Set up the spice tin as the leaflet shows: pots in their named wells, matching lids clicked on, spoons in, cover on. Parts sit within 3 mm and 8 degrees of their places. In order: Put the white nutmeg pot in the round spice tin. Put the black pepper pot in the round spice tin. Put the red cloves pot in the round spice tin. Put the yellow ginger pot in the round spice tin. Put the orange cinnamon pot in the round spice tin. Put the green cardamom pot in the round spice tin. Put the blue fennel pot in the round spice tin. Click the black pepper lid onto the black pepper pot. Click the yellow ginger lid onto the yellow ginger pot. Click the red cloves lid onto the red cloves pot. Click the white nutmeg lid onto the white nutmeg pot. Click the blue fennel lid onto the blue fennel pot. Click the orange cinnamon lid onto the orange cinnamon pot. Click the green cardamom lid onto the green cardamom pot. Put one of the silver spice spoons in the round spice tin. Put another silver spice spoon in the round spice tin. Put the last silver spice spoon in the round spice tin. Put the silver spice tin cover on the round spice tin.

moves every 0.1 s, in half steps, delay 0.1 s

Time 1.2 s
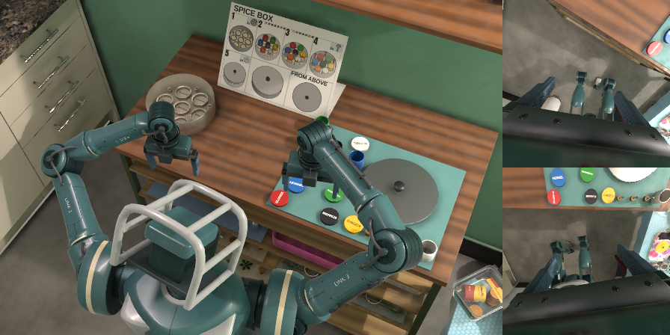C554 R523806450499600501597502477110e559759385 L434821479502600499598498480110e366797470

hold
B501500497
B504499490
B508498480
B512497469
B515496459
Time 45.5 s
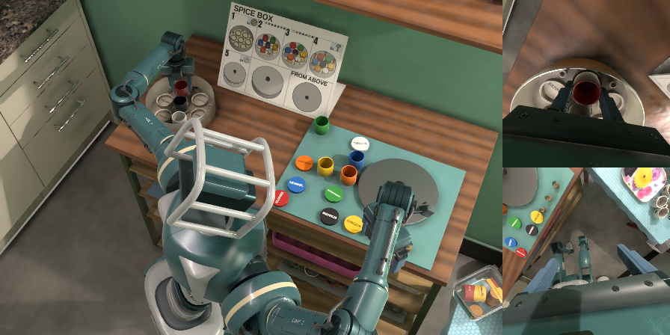C554 R561806410500600502542502409110e532759341 L421878607502600499600498502048e393817538

L496500500500498500511
L500500500
hold
hold
hold
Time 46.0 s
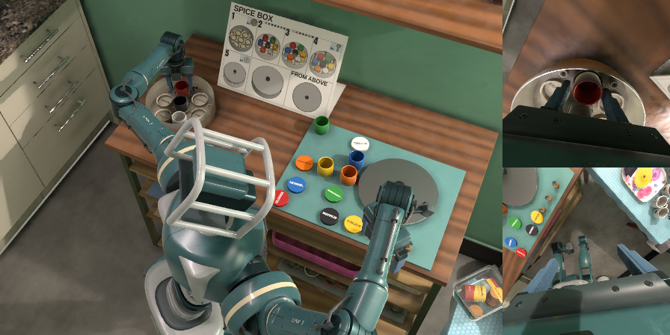C554 R561806410500600502542502409110e532759341 L421878607502600499600498503059e393817538

L500490500
L500478500
L500466500
L502454500
L512442493500498500500e498502498
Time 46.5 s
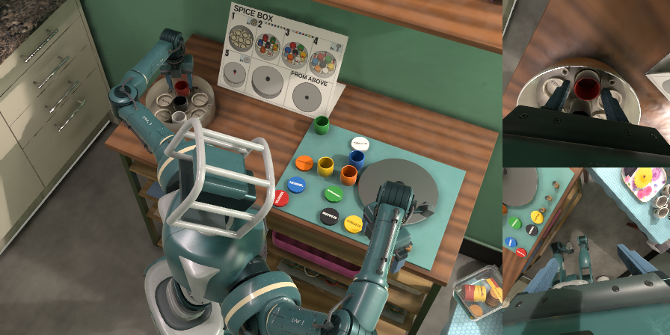C554 R561806410500600502542502409110e532759341 L421874607502600499600498503059e393816538

L523440482500494500505
L548458465500488500500
L571480449500482500500
L584490442500480500500
L586494440500480500500e502504504
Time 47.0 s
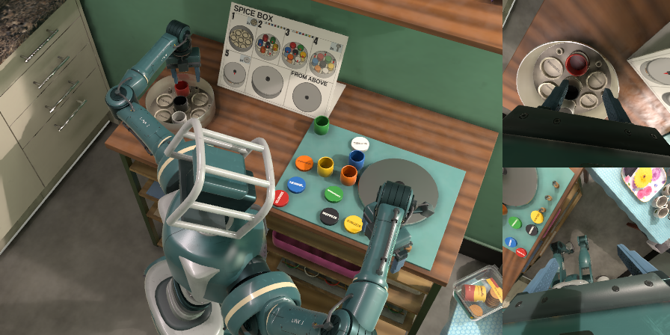C554 R561806410500600502542502409110e532759341 L431862600502600500599498511064e392816537

L586496436498480500500e509506507
L584496436498480500504e513504511
L582494438498478498500
L582494442500478498500
L582494440500480500500
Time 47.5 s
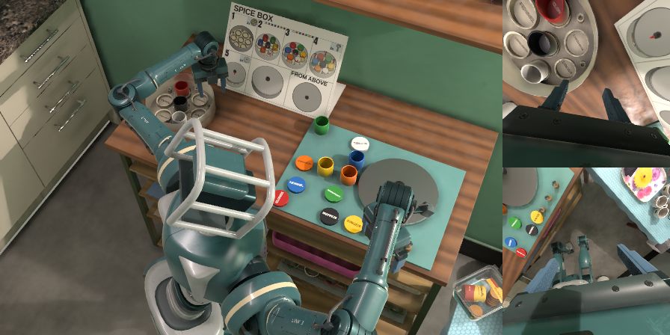C554 R561806410500600502542502409110e532759341 L453860583502600500595498530064e394816539

L584496440498480500503
L586496440498480498500
L586496440500478498500
L584498440500478500500
L582502440500480500500
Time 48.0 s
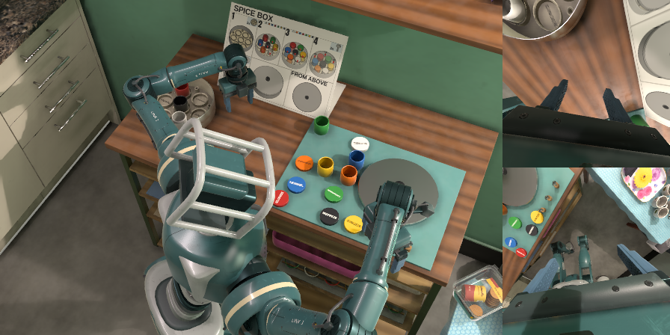C554 R561806410500600502542502409110e532759341 L476859567502600500588498548067e405816546

L582504442500480498500
L584504442500478498500e574496527
Re502494498 L586506440498478500500e582492527
L586506438498480500500
L586506440500480498500
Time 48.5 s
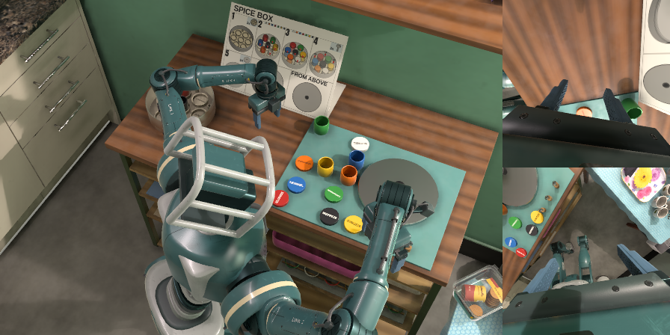C554 R561806410500600502542502409110e532759341 L502860550501600500575499566067e430816556

L584504440500480498500
L582504440500478500500
Re500502500 L580504439500478500500e594496498
L580506439500480498500e592494492
L580506440500480498500
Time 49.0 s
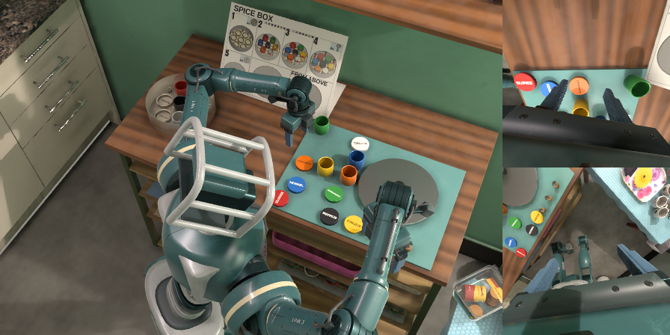C554 R561806410500600502542502409110e532759341 L522861535501600501563499578067e450816557

L574506445500482500500
L565508452500484500500
L548518465500488498500
L531528480500492498500
L515530491
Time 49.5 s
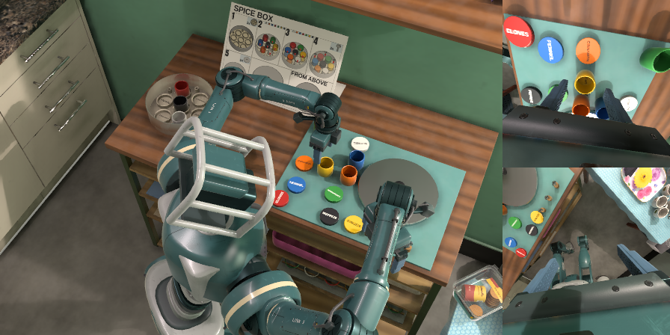C554 R561806410500600502542502409110e532758341 L541865521501600501549498587067e473817551

L506526496
hold
L500504500
hold
hold
L500508500
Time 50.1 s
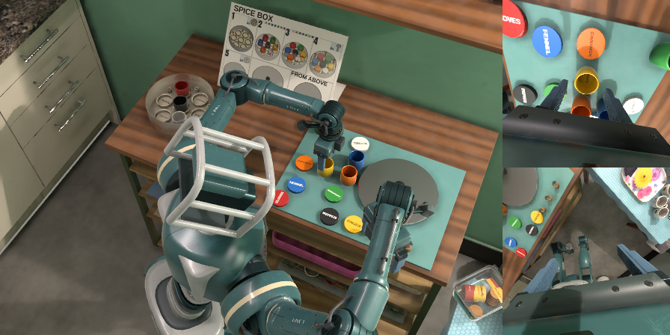C554 R561806410500600502542502409110e532758341 L542869520502600501548498588067e474818551

L502518502500500500503
L502530502
L502538500500500500494
L500532500
L500522500
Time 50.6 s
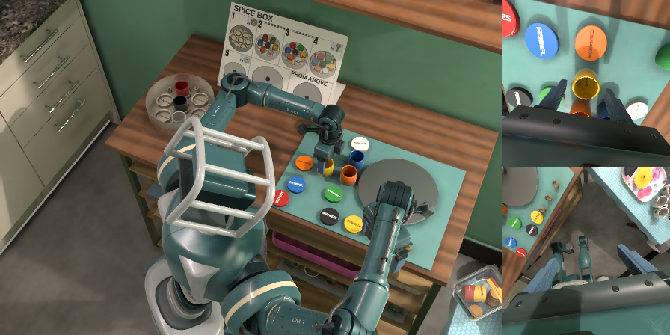C554 R561806410500600502542502409110e532758341 L543875520502600501548498588070e474821551

L500510502
L500504500
hold
L500500500
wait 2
L500500500500500500460
L500500500500500500460
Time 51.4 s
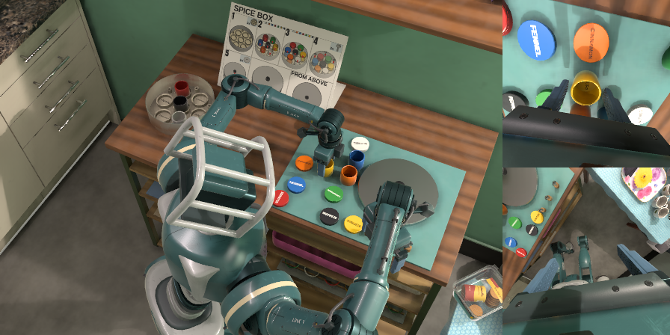C554 R561806410500600502542502409110e532758341 L543878520502600501548498588064e474822551

L500500500500500500460
L500500500500500500460
L500500500500500500490
L500500500500500500490
L500500500500500500490
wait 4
L500492500
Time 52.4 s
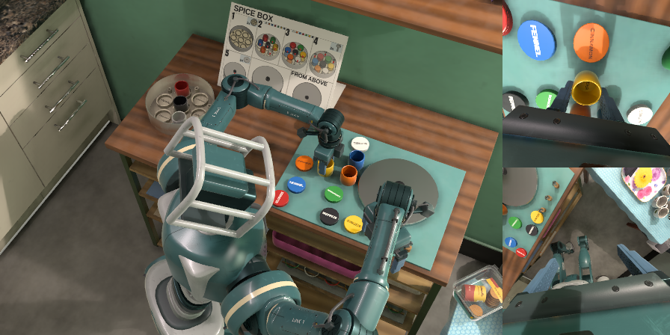C554 R561806410500600502542502409110e532758341 L543878520502600501548498588048e474822551

L500480500
L500464500
L498452500
L496438502
L488430507
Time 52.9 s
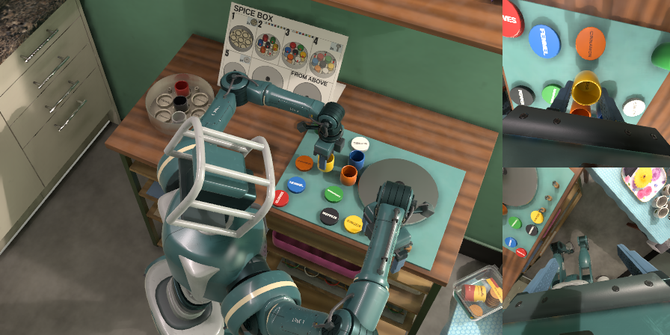C554 R561806410500600502542502409110e532758341 L542870520502600501548498588048e473820551

L464444526
L439466550
Re500502500 L424482563e411488524
L422488563
L422492561
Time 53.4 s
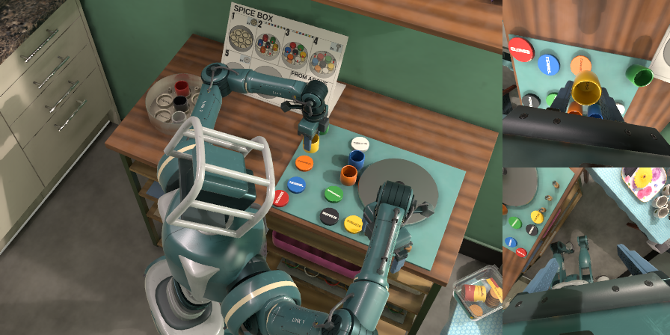C554 R561806410500600502542502409110e532759341 L527858533502600501548498588048e455814556

L422494563
L422496563
L424494561
L422496557
L420498556
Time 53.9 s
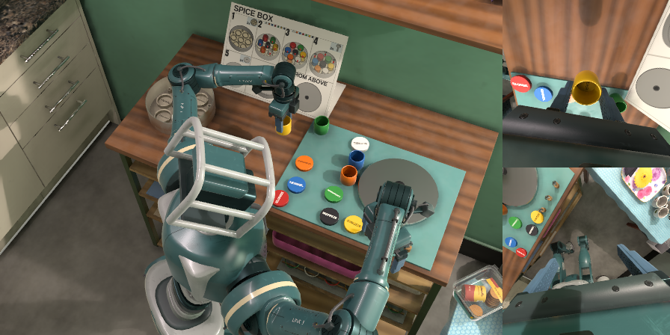C554 R561806410500600502542502409110e532759341 L508857548502600501548498588048e436815556

L415498554
L413498552
L411498548
L409498546
L409498542e429506463
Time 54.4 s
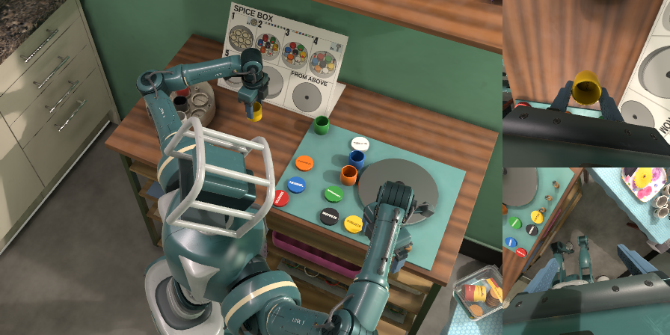C554 R561806410500600502542502409110e532759341 L482856563502600501548498588048e409815548

L408500540e431508463
L406502538e437508460
L406502536e441506456
L406504534e447502455
Re500498500 L408504534e453504457
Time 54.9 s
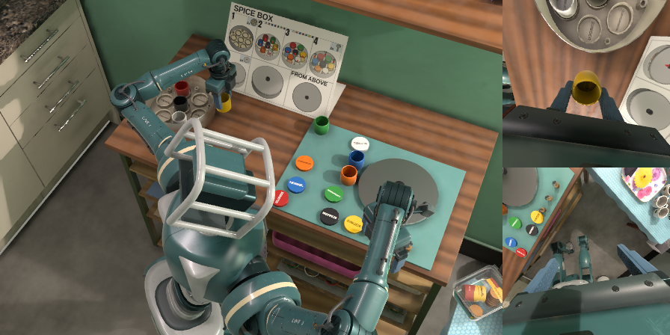C554 R561806410500600502542502409110e532759341 L459857573502600501548498588048e395817539

L408504536e459504461
L412508534e468504464
L437532522e476504472
L467558510
L488564505
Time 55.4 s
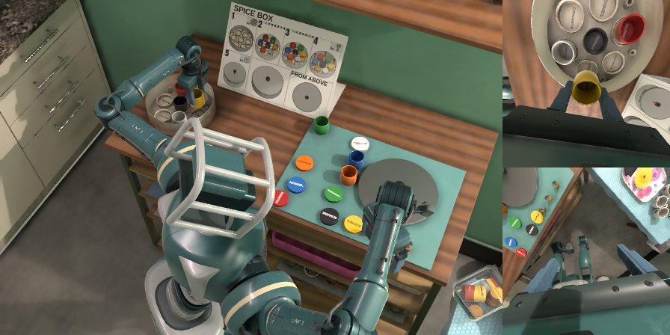C554 R561806410500600502542502409110e532759341 L438862580502600501548498588048e385818529

L498554502
L502538500
L502524500
L502512500
hold
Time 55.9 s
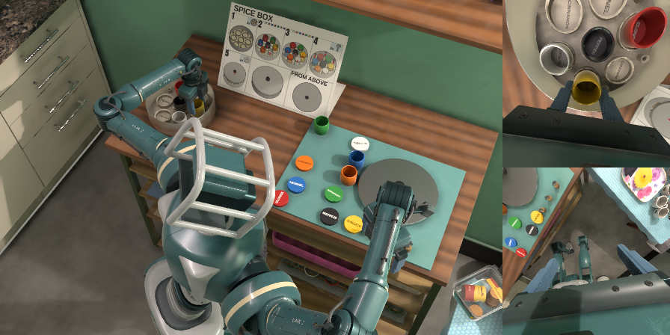C554 R561806410500600502542502409110e532759341 L438873581502600501548498588048e384818528

hold
hold
L500504500
L500510500
L498516500
L498520500e500508498
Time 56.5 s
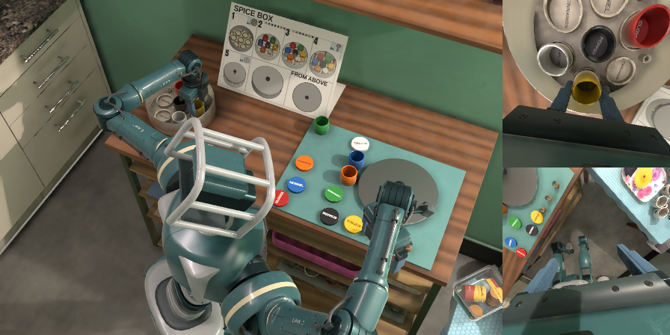C554 R561806410500600502542502409110e532759341 L438875581502600501548498588048e384818528

L500518500
L498514500
L498508500
hold
hold
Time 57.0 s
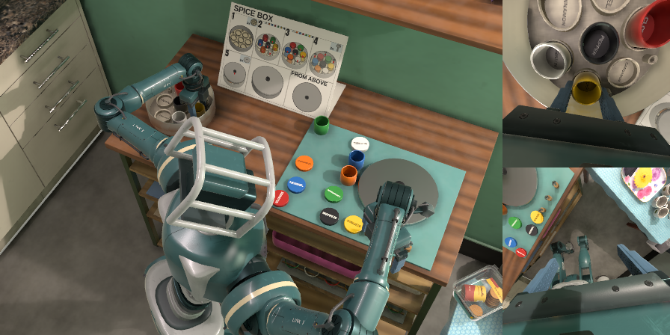C554 R561806410500600502542502409110e532759341 L438878581502600501548498588048e384819528

L498500500500498500514
L498500500500498500511
hold
hold
hold
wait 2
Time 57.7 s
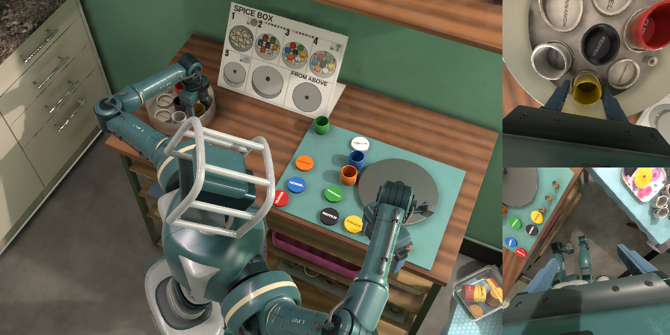C554 R561806410500600502542502409110e532759341 L438878581502600501547498588059e384819528

hold
L502500500
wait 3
L500490500
L498478500
L498464500
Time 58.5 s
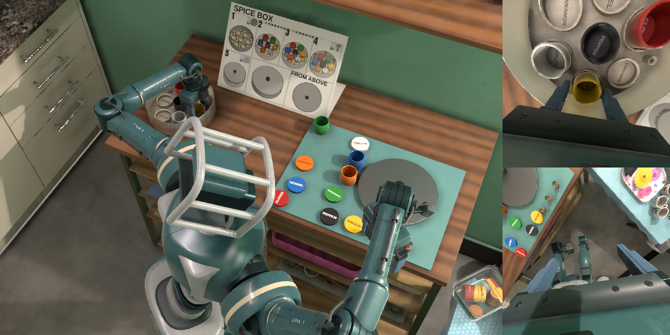C554 R561806410500600502542502409110e532759341 L438878581502600501548498588059e384819528

L502452500
L516442497500498500500
L531440490500494502505e515502519
L559458480500486502500
L584480470500480500500
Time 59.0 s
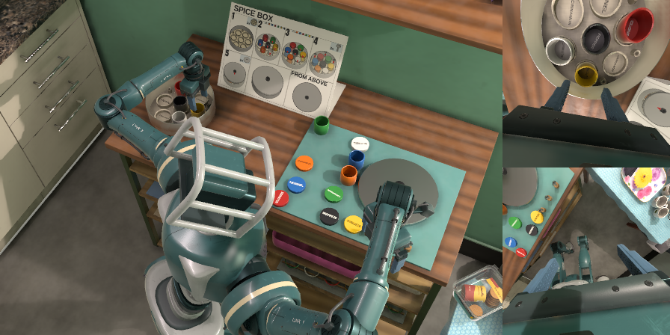C554 R561806410500600502542502409110e532759341 L442863579501600502544498590064e386818531

L600490467500476500500
L604494467500476500500
L602494465498476498500
L600496465498476498505
L598494463500476500500
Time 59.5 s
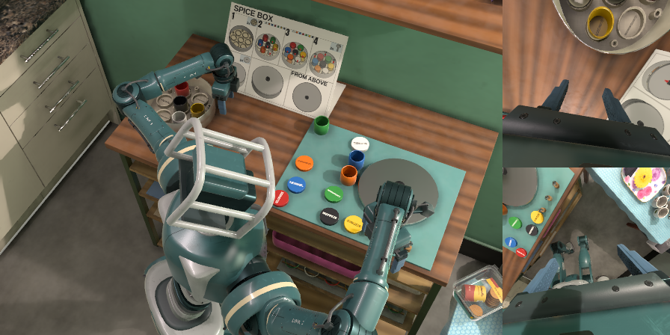C554 R561806410500600502542502409110e532759341 L466861571501600502526498597064e398817542

L598494461500478500503
L596494460500478498500
L594496460500476498500
L593498454500476500500e582494529
Re502496498 L591500450500478500500e586490522
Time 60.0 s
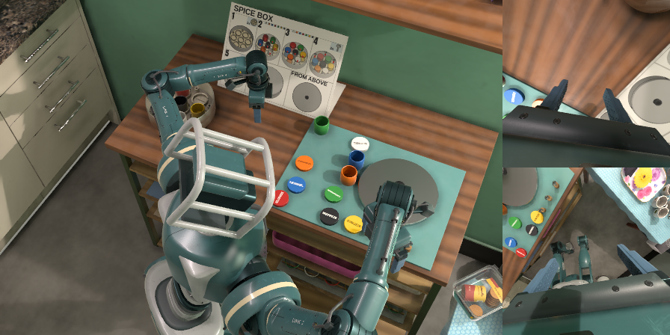C554 R561806410500600502542502409110e532759341 L493859561501600502505498600067e418816553

L589502446500478500500e587492518
L588502444500478498500e589496510
L588504440500478498504
L586504438500478500500
L584506434500478500497
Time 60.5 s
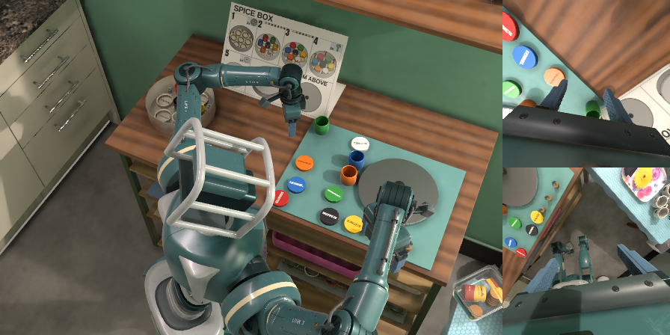C554 R561806410500600502542502409110e532759341 L519860544500600502482498598071e448814557

L582508432500478498500
L582508432500480498500
L584506434500480500500
L584506434500478500500
L582506436500478498500
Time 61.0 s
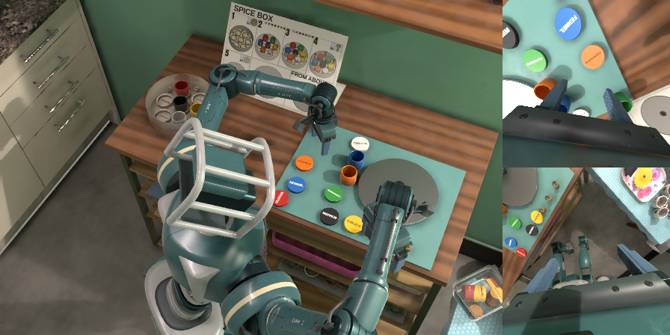C554 R561806410500600502542502409110e532759341 L539861528500600502464498593068e469815553

L574506441500482498500
L565508448500484500500
L547518461502488500500
L530528476502492498500
L513528489500496498500
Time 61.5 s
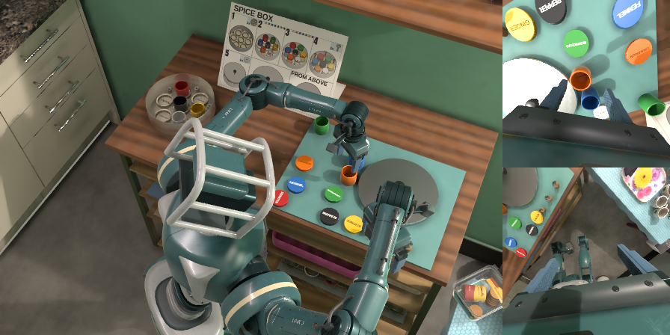C554 R561806410500600502542502409110e532759341 L559865513499600503449497586068e490816542

L504524498e502504500
L500514500
hold
hold
hold
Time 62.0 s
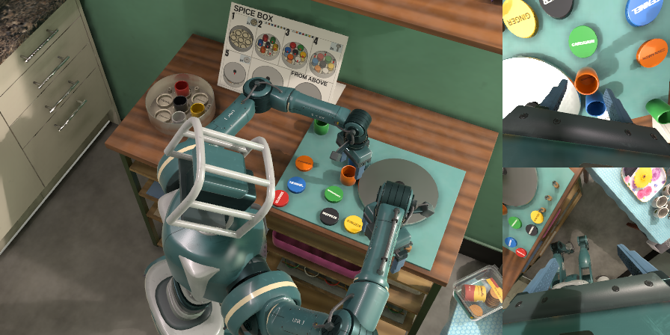C554 R561806410500600502542502409110e532759341 L560869512500600502448498585068e490817541

L500506502500500500503
L500516502500500500497
L500530502
L502538502500500500497
L502534500
L502524500
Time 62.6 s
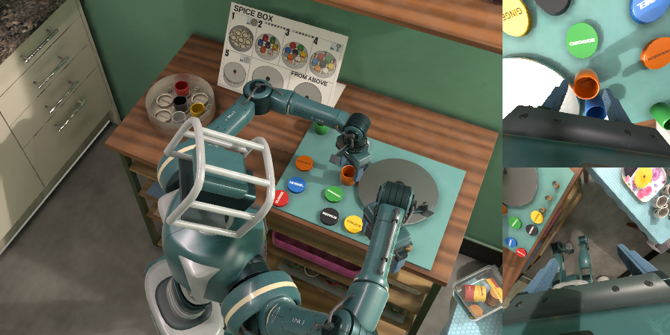C554 R561806410500600502542502409110e532759341 L560875512500600502448498585064e490819541

L500512500
L500504500
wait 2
L500500500500500500460
L500500500500500500460
L500500500500500500460
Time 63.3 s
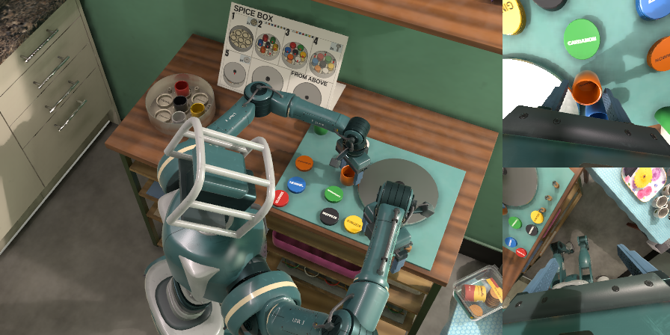C554 R561806410500600502542502409110e532759341 L560878512500600502448498585059e491821541

L500500500500500500460
L500500500500500500490
L500500500500500500490
L500500500500500500490
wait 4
L500490500
L500480500
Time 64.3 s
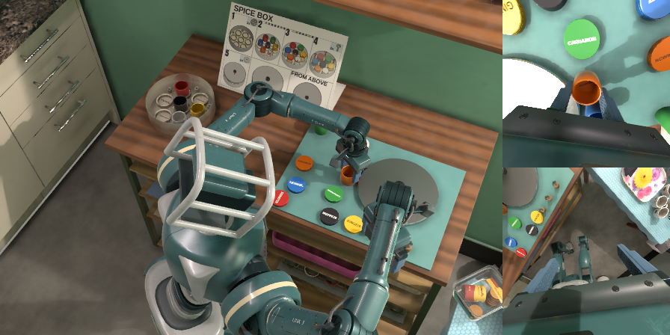C554 R561806410500600502542502409110e532759341 L560878512500600502448498585048e491821541

L498466500
L498452500
L494436502
L485430509
L458446529
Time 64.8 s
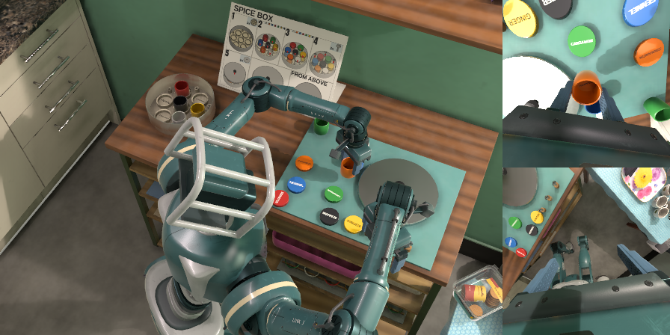C554 R561806410500600502542502409110e532759341 L559865513500600502448498585048e490816542

L433470547
L420486558
L418492560
L418494560
L418496558
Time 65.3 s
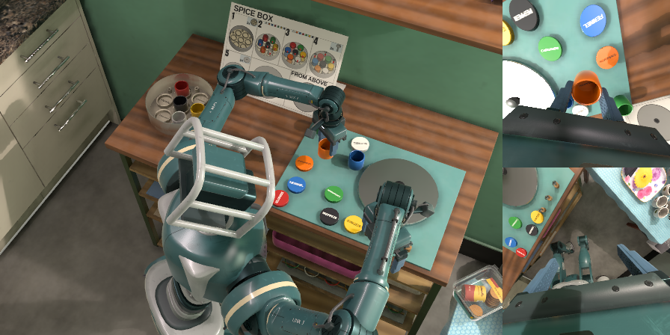C554 R561806410500600502542502409110e532759341 L538859528500600502448498585048e467814553

L416496556
L415494554
L413494554
L412494556
L412494556
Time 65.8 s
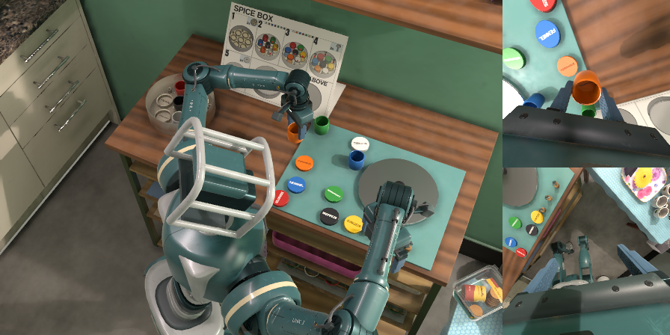C554 R561806410500600502542502409110e532759341 L517857541500600502448498585048e447814557

L413494554
L413494552
L413494550
L411496548
L411496546
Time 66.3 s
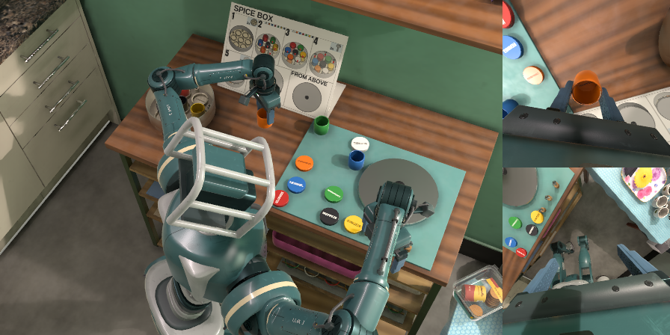C554 R561806410500600502542502409110e532759341 L491856557500600502448498585048e417815552

L409498542
L408500540e425508463
Re498502500 L406502534e431514457
L402502531
L402502529
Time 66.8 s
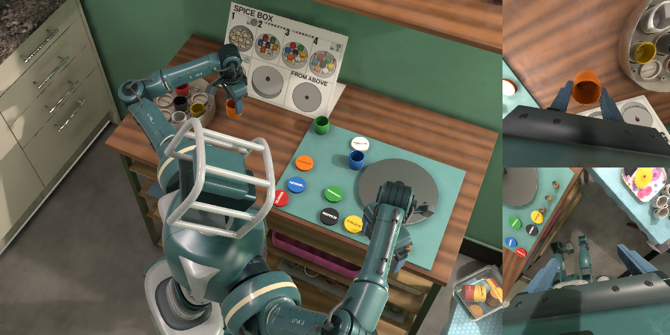C554 R561806410500600502542502409110e532759341 L468856566500600502448498585048e400817543

L402504529
L401504525
Re500498500 L401502521e448480441
L401500521e454470443
L401500521
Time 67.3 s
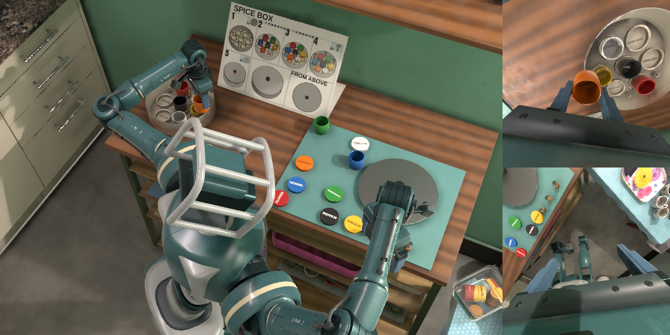C554 R561806410500600502542502409110e532759341 L441856573500600502448498585048e384817528

L401502523
L399504523
L399506523e480504465
L407512520e484508471
L433534515
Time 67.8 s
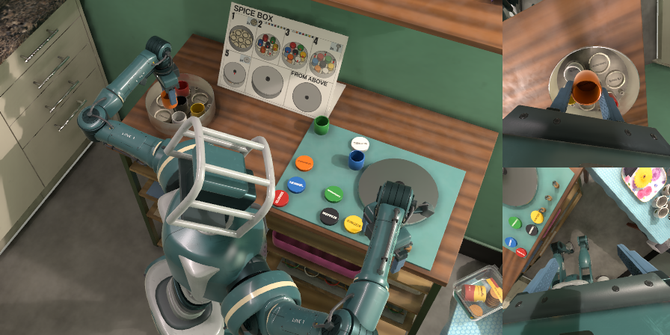C554 R561806410500600502542502409110e532758341 L414858579500600502448498585048e376814516

L462556509
L484562503
L496554500
L502538498e500514500
L502524500
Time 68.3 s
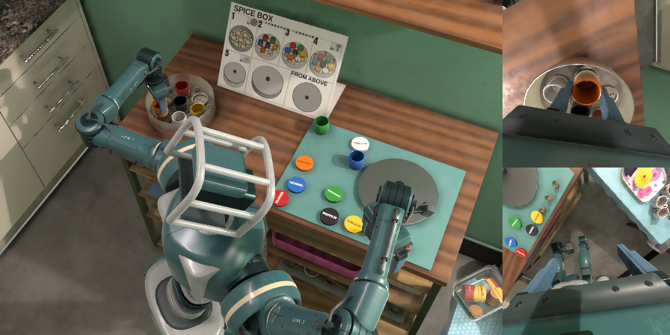C554 R561806410500600502542502409110e532758341 L407871581500600502448498585048e374816512

L500512500
hold
hold
hold
L500504502
L500508504
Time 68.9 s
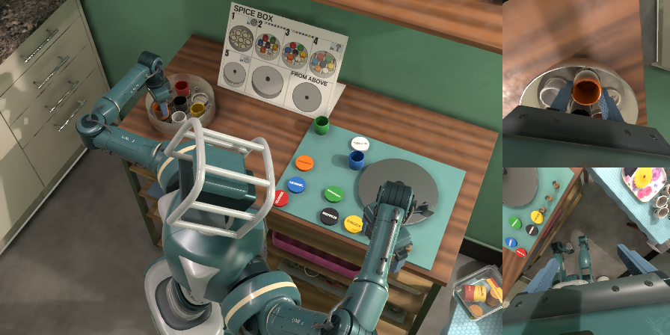C554 R561806410500600502542502409110e532759341 L407874581500600502448498585048e374818512

L500516504
L500522504
L500518502
L500512500
hold
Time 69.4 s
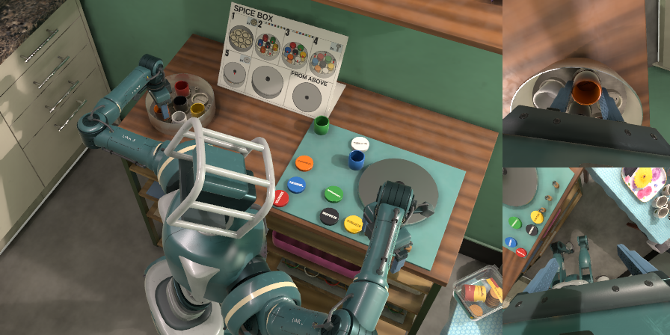C554 R561806410500600502542502409110e532759341 L407878582500600502448498585048e374818513

L500502500
hold
hold
L500500500500500500515
L500500500500500500511
hold
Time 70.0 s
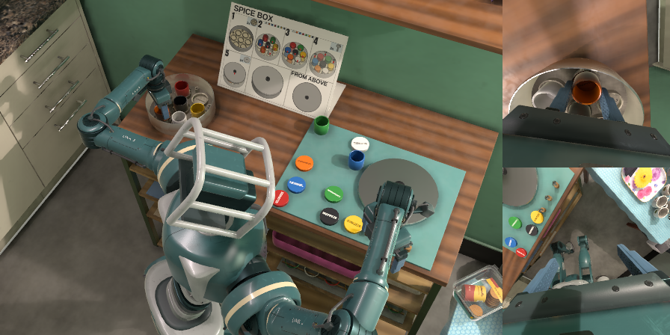C554 R561806410500600502542502409110e532759341 L407878582500600502448498585058e374819513

hold
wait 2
L500490500
L500478500
L500464500
L502452502e500494502
